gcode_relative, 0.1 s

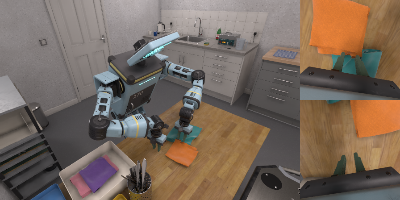R 431 -205 838, -1 -1 -100, 99 16 -1, 25. L 480 -6 804, -1 -13 -99, -100 -8 2, 32. Base. Camera 917 -710 1651, -61 58 -54, 71 70 -4

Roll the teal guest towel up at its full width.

T2 G91 G1 X0.2 Y-2.0 Z-4.4 A3.4 B0.0 C0.0 S31.6
